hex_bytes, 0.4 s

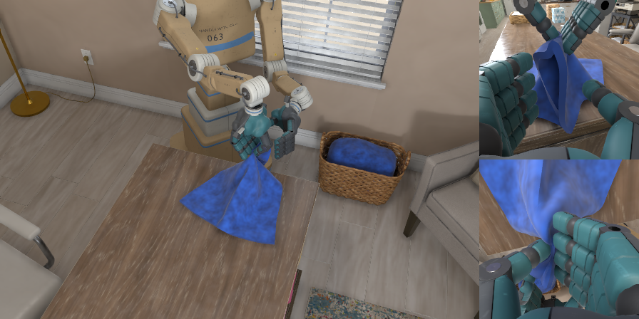R 44 1178 1151, -2 100 1, -84 -2 55, 2, tips 0 -26 178, 43 2 182, 14 2 182, -14 2 182, -43 2 182. L 113 1234 1233, -54 14 -83, -84 1 55, 67, tips 0 48 181, 43 -45 184, 14 -45 184, -14 -45 184, -43 -45 184. Camera 2145, 0 73 68, 100 0 0

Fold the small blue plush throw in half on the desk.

808807658800800800FFF8008008008008008008008008008008008008008008009B18087C0800800800919800800800800800800800800800800800800800800800
